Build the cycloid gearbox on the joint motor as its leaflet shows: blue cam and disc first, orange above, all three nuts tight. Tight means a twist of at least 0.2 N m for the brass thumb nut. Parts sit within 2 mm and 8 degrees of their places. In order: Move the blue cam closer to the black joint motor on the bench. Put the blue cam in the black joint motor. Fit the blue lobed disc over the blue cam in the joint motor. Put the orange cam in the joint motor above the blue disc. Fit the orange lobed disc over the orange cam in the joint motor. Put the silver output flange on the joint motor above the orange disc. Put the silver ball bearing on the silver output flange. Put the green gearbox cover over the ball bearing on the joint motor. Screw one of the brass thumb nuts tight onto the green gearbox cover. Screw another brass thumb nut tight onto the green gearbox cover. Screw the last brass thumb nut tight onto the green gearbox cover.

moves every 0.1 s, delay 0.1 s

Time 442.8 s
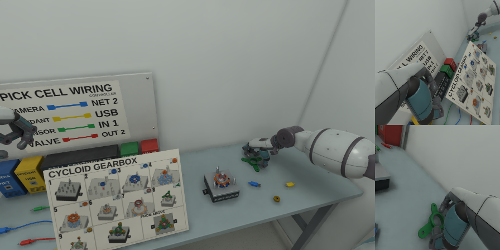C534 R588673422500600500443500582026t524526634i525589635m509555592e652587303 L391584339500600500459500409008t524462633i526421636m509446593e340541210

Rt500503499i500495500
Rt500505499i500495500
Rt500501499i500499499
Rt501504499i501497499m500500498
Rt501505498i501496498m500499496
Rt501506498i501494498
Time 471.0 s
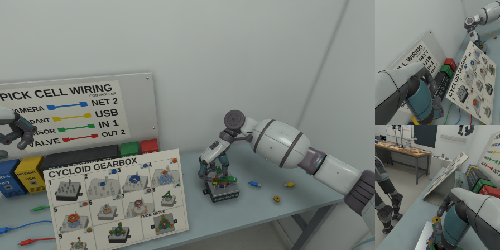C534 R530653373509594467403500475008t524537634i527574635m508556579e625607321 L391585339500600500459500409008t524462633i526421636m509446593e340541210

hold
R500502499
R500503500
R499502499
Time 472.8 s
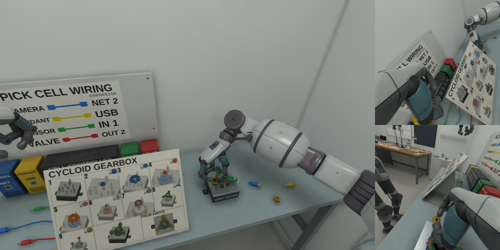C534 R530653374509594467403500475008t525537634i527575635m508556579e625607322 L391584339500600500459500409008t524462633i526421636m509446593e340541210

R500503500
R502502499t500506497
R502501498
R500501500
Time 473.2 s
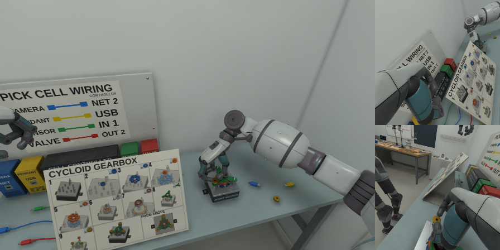C534 R530653374509594467403500475008t525537634i527575635m508556579e626607321 L391585339500600500459500409008t524462633i526421636m509446593e340541210

hold
hold
hold
hold
hold
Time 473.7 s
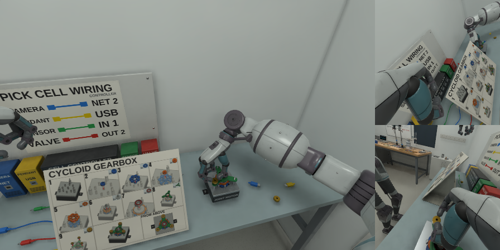C534 R530653374509594467403500475008t525537634i527575635m508556579e625607322 L391584339500600500459500409008t524462633i526421636m509446593e340541210

R501500498
hold
hold
R500501500
R500502500
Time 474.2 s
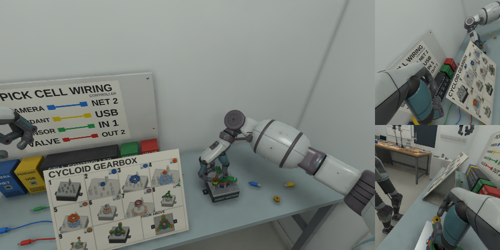C534 R530653373509594467403500475008t524537634i527575635m508556579e625607321 L391584339500600500459500409008t524462633i526421636m509446593e340541210

hold
R500502499
R500501497
R500500499
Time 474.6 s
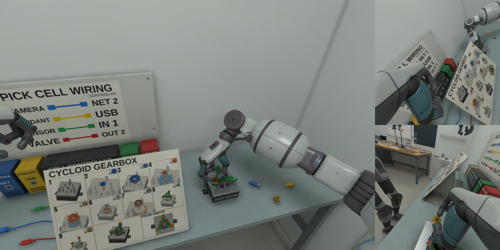C534 R530653374509594467403500475008t524537634i527575635m508556579e625607321 L391584339500600500459500409008t524462633i526421636m509446593e340541210

R500501500
hold
hold
R500502500
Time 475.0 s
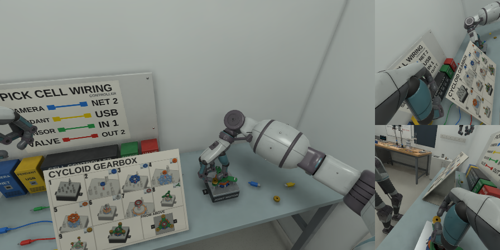C534 R530653374509594467403500475008t524537634i527575635m508556579e625608322 L391584339500600500459500409008t524462633i526421636m509446593e340541210

R500502499
R499501498
R499500499
R499501500
hold
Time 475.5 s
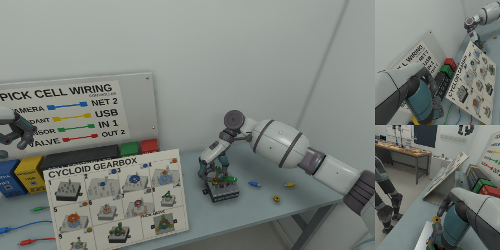C534 R529653374509594467403500475009t525536634i527574635m508556579e625608321 L391584339500600500459500409008t524462633i526421636m509446593e340541210

hold
R500502500t500507498i501494497
R499501499
R498500499
R498500500
R499501500
R500502501
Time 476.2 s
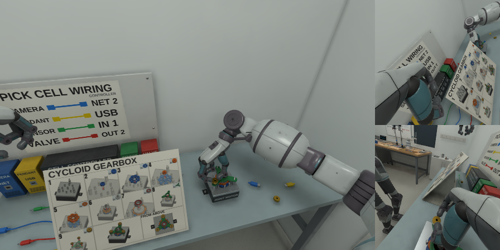C534 R529653374509594467403500475009t524536634i527574635m508556579e625608322 L391584339500600500459500409008t524462633i526421636m509446593e340541210

hold
hold
R498501500
R499501501
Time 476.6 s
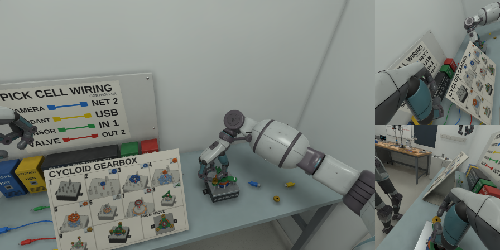C534 R529653374509594467403500475009t524536634i527574635m508556579e625608322 L391584339500600500459500409008t524462633i526421636m509446593e340541210

R500501501
R501501501
hold
hold
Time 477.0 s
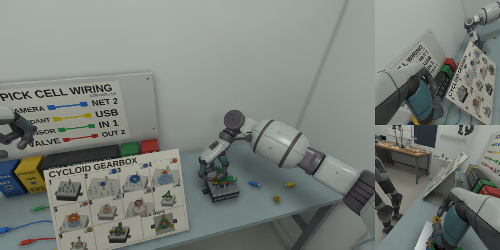C534 R530653374509594467403500475008t525537634i527574635m508556579e625608322 L391584339500600500459500409008t524462633i526421636m509446593e340541210

R500501501
R499500502
R500499501
R501500500
R501501500
hold
R500502500
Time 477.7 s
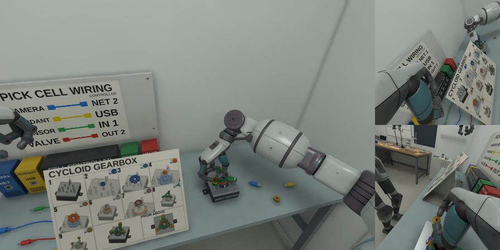C534 R530653374509594467403500475008t525537634i527575635m508556579e625608322 L391584339500600500459500409008t524462633i526421636m509446593e340541210

hold
R500501501
R501500502
R501500501
R501499501
R501499501t499506497
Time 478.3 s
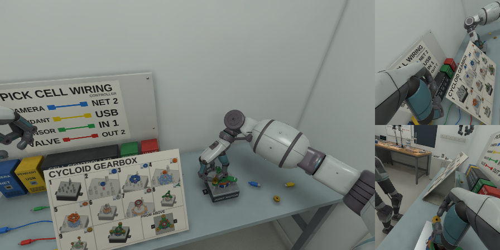C534 R530653374509594467403500475008t524537634i527575635m508556579e625608322 L391584339500600500459500409008t524462633i526421636m509446593e340541210

hold
R501500500
R500501500
R500502500
R500503500
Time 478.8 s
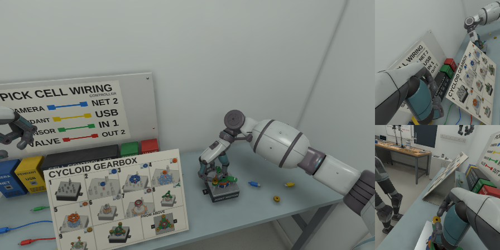C534 R530653374509594467403500475008t524537634i527575635m508556579e625608322 L391584339500600500459500409008t524462633i526421636m509446593e340541210

R501503501
R502502501
R502500500
R501500499
R500501499
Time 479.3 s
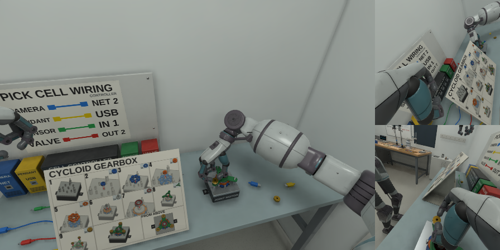C534 R530653374509594467403500475008t523537633i527575635m508556579e626607321 L391585339500600500459500409008t524462633i526421636m509446593e340541210

hold
R500502499
hold
R502502499
R501501498
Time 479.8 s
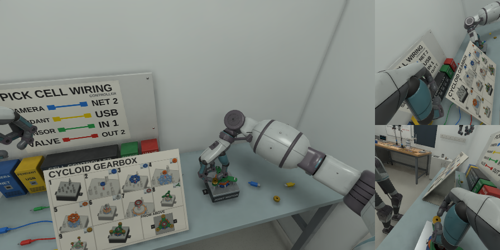C534 R530653374509594467403500475008t523537633i527575635m508556579e625608321 L391584339500600500459500409008t524462633i526421636m509446593e340541210

R500501499
hold
hold
hold
hold
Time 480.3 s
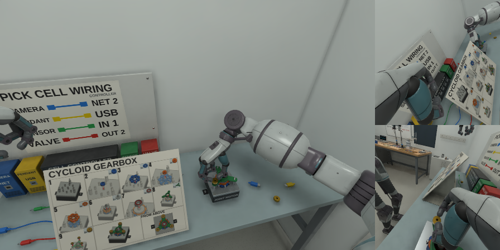C534 R530653374509594467403500475008t523537633i527574635m508556579e625608321 L391584339500600500459500409008t524462633i526421636m509446593e340541210

R501500498t502506498i501495498
R501499497
R502499497
R501498497
R499498498
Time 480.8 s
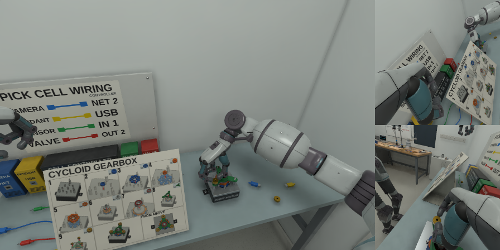C534 R530652373509594467403500475008t522538633i527575635m508556579e626607321 L391585339500600500459500409008t524462633i526421636m509446593e340541210

R499499499
R499500499
R499502499
R500503499
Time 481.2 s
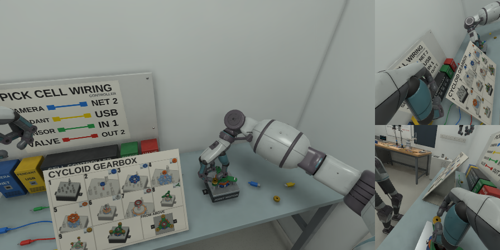C534 R530652374509594467403500475008t523537633i527575635m508556579e625608321 L391584339500600500459500409008t524462633i526421636m509446593e340541210

R500503499
R500503500
hold
R500502500
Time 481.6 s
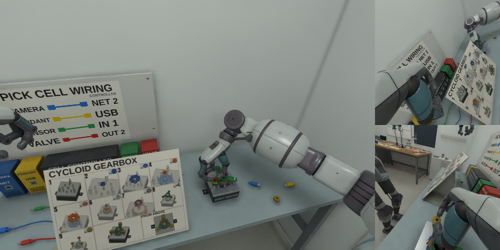C534 R530653374509594467403500475008t524537633i527575635m508556579e625608322 L391584339500600500459500409008t524462633i526421636m509446593e340541210

R500501500
hold
R499500500
hold
R498499499
R497498499
R498498500
R499499501
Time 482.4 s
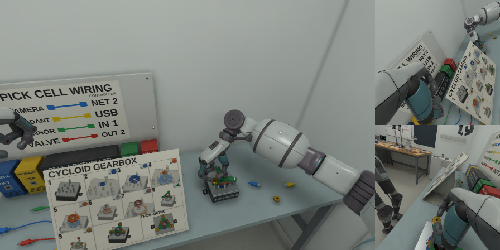C534 R529652373509594467403500475008t524536634i527574635m508556579e625608321 L391584339500600500459500409008t524462633i526421636m509446593e340541210

R500500501
R500501501
R500502501
R500503501
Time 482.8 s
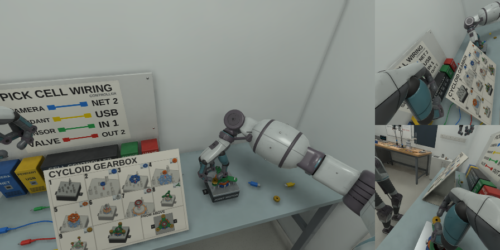C534 R529653374509594467403500475008t524537634i527574635m508556579e625608322 L391584339500600500459500409008t524462633i526421636m509446593e340541210

R499503500
hold
R497501501
R499501501
R500501500
hold
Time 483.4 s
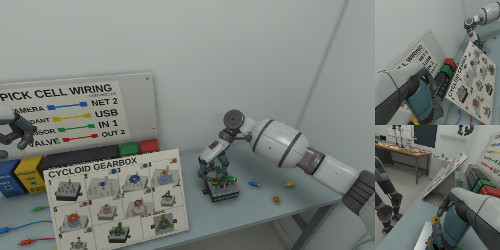C534 R529652374509594467403500475008t525537634i527574635m508556579e625608322 L391584339500600500459500409008t524462633i526421636m509446593e340541210

hold
R500502500
R499501500
R498500501
R497500501
R497499502
R498498502t499508497
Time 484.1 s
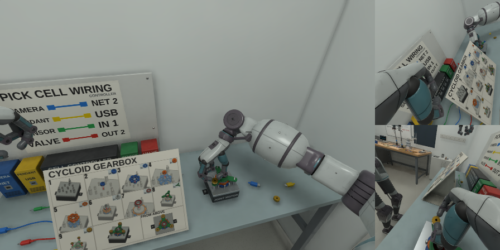C534 R529652374509594467403500475009t525536634i527574635m508556579e624608322 L391584339500600500459500409008t524462633i526421636m509446593e340541210

R499499501
R500500500
R500501500
R500502500
R499503500
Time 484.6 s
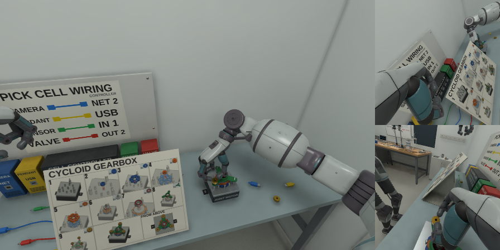C534 R529652374509594467403500475008t525537634i527574635m508556579e625608322 L391584339500600500459500409008t524462633i526421636m509446593e340541210

hold
R498501502
R499500502
R500500500
hold
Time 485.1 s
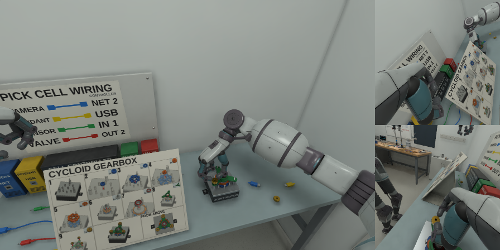C534 R529652374509594467403500475008t524537634i527574635m508556579e624608322 L391584339500600500459500409008t524462633i526421636m509446593e340541210

R500501500
R500502500
hold
hold
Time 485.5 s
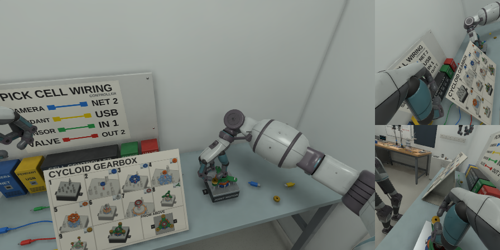C534 R529652375509594467403500475008t524537634i527574635m508556579e625608322 L391584339500600500459500409008t524462633i526421636m509446593e340541210

R500499501
R500498501t498507496
R500497501
R500497500
R499496500
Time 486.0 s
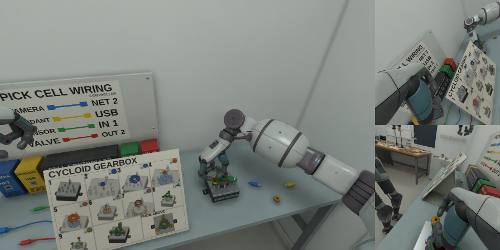C534 R530652374509594467403500475007t523538633i527575636m508556579e625608322 L391584339500600500459500409008t524462633i526421636m509446593e340541210

R499497500499500500500t501506498i501493497
Rt502503500
Rt502502501
R500500500t501499503i499501503m500498514
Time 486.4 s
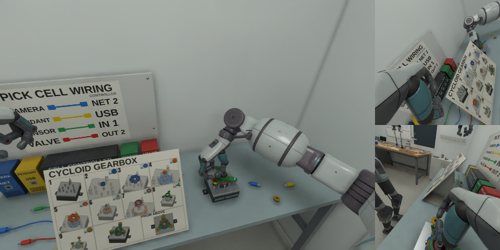C534 R529651374509594466403500475000t524544631i528568633m508556579e624608322 L391584339500600500459500409008t524462633i526421636m509446593e340541210

Rt500502502i499499503
Rt500503501i500498502
Rt500505500i500496500
Rt500505500
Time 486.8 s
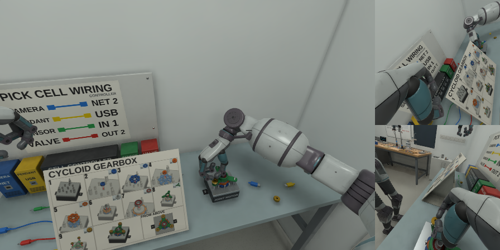C534 R529651374509594466403500475000t524546633i527567636m508554592e624608322 L391584339500600500459500409008t524462633i526421636m509446593e340541210

R500497500t500498501i499505500
R500487500501501500500t500493500i499509499
R501477500502505500500t500489501i499511499
R502474499505514501500t500488501i499511500
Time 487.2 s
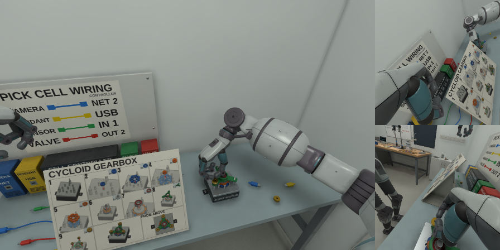C534 R529648374508594467403500476000t524544633i527572635m508554593e626606322 L391584339500600500459500409008t524462633i526421636m509446593e340541210

R503478497508522501500t500489500i498511500
R504487496511528501500t500492500i499508500
R505495496512531500500
R504500495512532499500t500498499
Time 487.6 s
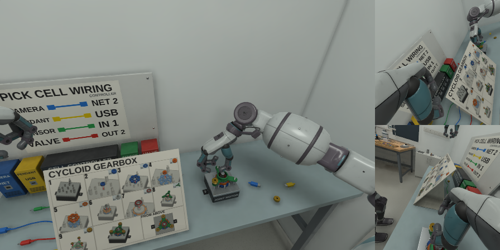C534 R530641374499597477400501508017t524532634i525585635m508554593e642596312 L391584339500600500459500409008t524462633i526421636m509446593e340541210

R502500495512531498500
R500500495512529497500
R500500496510526496500
R500500497508520497500
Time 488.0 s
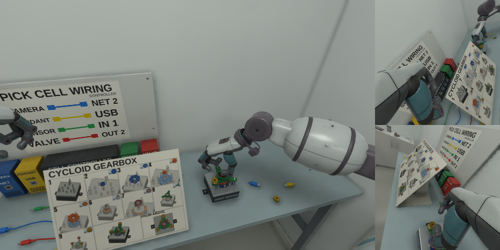C534 R531641373498600494412501548019t524531633i525585635m508554593e652583305 L391584339500600500459500409008t524462633i526421636m509446593e340541210

R500500499506514498500
R501501500503507499500
hold
hold
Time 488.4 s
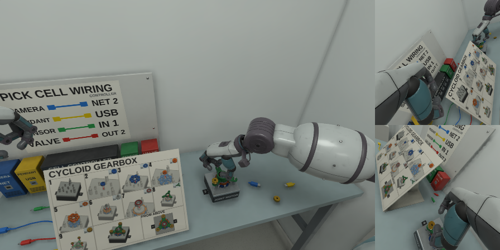C534 R531641373500600500422500562019t524531633i525585635m508554593e653582304 L391584339500600500459500409008t524462633i526421636m509446593e340541210

hold
Rt500500501i500501501
Rt501496507i499507509m500500508
Rt500482517i501522518m499508531
Rt501471519i503535517m499538554
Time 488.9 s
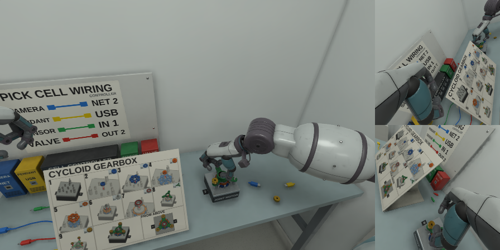C534 R531641373500600500422500562029t525525641i525595645m507554604e653582304 L391584339500600500459500409008t524462633i526421636m509446593e340541210

Rt499463512i507531510m501567552
Rt499472503i506520501m504561530
Rt497485498i505508499m500538506
Rt498495498i503504499m500518499
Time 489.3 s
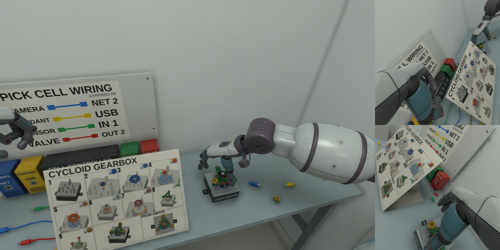C534 R531641373500600500422500562116t523488653i532629654m510621655e653582304 L391584339500600500459500409008t524462633i526421636m509446593e340541210

hold
hold
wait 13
R499501499t500504501i500499500m500499500
Rt500511502i500496501m500495500
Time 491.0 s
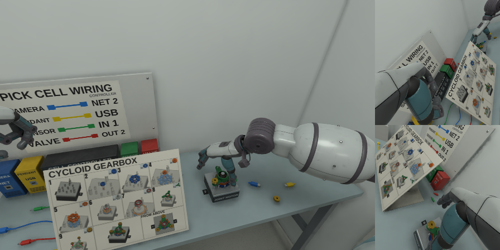C534 R531641373500600500422500562119t522487651i534630654m509630654e653582304 L391584339500600500459500409008t524462633i526421636m509446593e340541210

R499502499t500514502i500493501m500492501
R500502500t500514501i500491501m500489501
R500503500t499512500i500490500m500489500
R500503501t499511500i500490500m500489500
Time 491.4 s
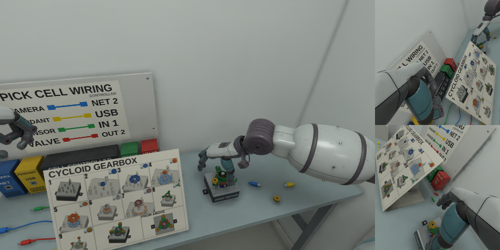C534 R531642372500600500422500562098t522502654i534621655m509620655e653583304 L391584339500600500459500409008t524462633i526421636m509446593e340541210

R500504500t500511500i500490500m500489500
R500505500t500511500i500489500m500489500
R500506499t500511500i500489500m500489500
R500506499t500509500i500489500m500489500
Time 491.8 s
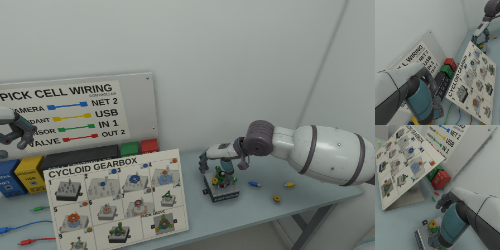C534 R531643372500600500422500562071t521515653i534607655m509606655e653584304 L391584339500600500459500409008t524462633i526421636m509446593e340541210

R500507500t500508500i500490500m500489500
R500507500t500508500i500489500m500489500
R500508500t500508500i500489500m500489500
R500507500t500507500i500489500m500494500
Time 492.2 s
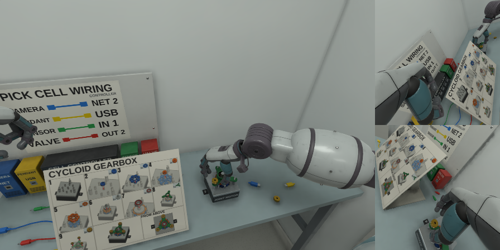C534 R531646372500600500422500562047t521526653i534594655m509593655e652585303 L391584339500600500459500409008t524462633i526421636m509446593e340541210

R500507500t500502500i500494500m500494500
R500506500t500499500i500499500m500499500
Rt500503499i500498499m500496499
Rt500501500i500498500m500498500
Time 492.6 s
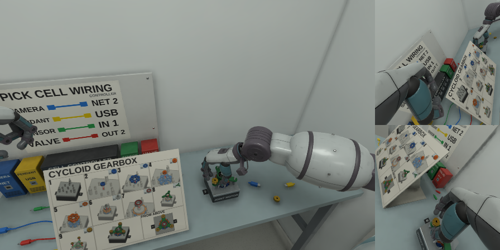C534 R531649372500600500422500562037t521529653i534587655m509586655e652587303 L391584339500600500459500409008t524462633i526421636m509446593e340541210

Rt500501500m500499500
Rt500504499i500497499m500498499
Rt500501500i500499500m500499500
hold
R500501500m500501501
Ri500501500
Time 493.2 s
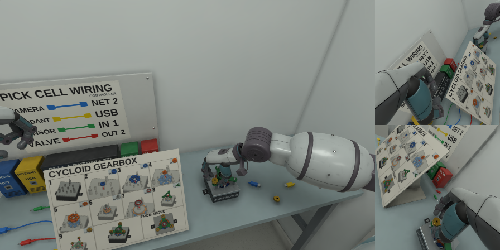C534 R531649372500600500422500562032t521532653i534584655m509584655e652587303 L391584339500600500459500409008t524462633i526421636m509446593e340541210

R501502501
R505501505
R508500509500501500500
R502499517
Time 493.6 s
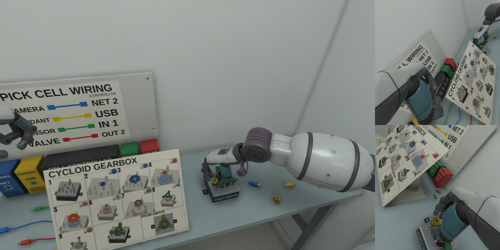C534 R532649374500600500422500562032t521532653i534584655m509584655e653585303 L391584339500600500459500409008t524462633i526421636m509446593e340541210

R494500519
R488501505
R486501488
R481501477
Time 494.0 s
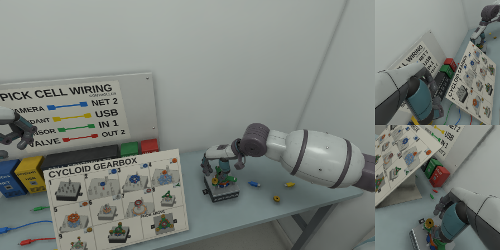C534 R530649377500600500422500563033t519531653i534584655m509584655e649591304 L391585339500600500459500409008t524462633i526421636m509446593e340541210

R480501473t506502500
R496499471t508507500
R518497475t505507499 L498500500
R526498493t500502500
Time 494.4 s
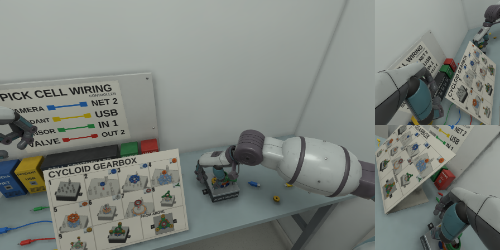C534 R527649367500600500422500563033t522531653i534585655m509584655e653587302 L391584339500600500459500409008t524462633i526421636m509446593e340541210

R521500511t499500500
R520501522m499493498
R519501524m499489497
R501501525m499489497
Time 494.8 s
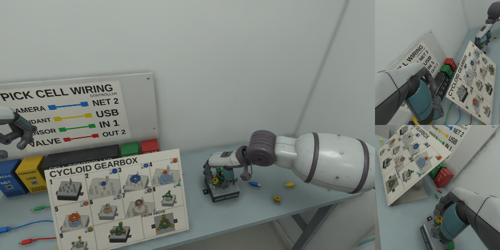C534 R534649371499600500422499562036t522532653i535590655m509588656e656579302 L391584339500600500459500409008t524462633i526421636m509446593e340541210

R482501524i498492499m500497499
R475501508i499494499m500501500
R480500491i500499500
R481500480m500502501
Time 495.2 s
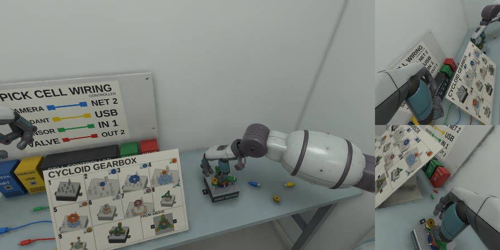C534 R529649377500600500422500563034t518529653i533583654m509583654e649592304 L391584339500600500459500409008t524462633i526421636m509446593e340541210

R481501476
R497501474t508510499
R518500477t505508499
R526499494t501502500
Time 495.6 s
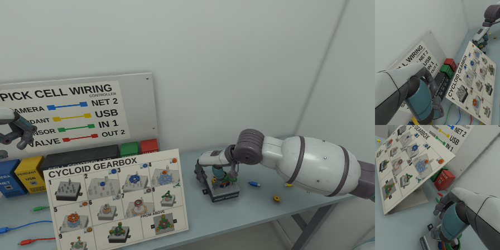C534 R526649368500600500422500563032t522532653i534584655m509584655e652588302 L391584339500600500459500409008t524462633i526421636m509446593e340541210

R522499513t499499500
R521500523m500496498
R520500524m499492497
R503500527m500494498
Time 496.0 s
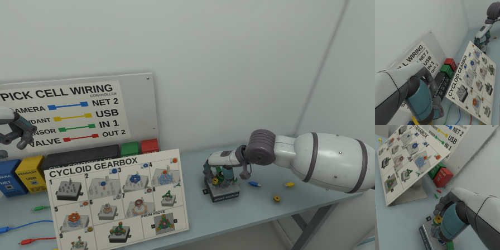C534 R534649372500600500422500563035t522532653i535589656m509586655e655580302 L391584339500600500459500409008t524462633i526421636m509446593e340541210

R484501527i498493499m500499500
R475502509
R479502489i500499500
R481501477
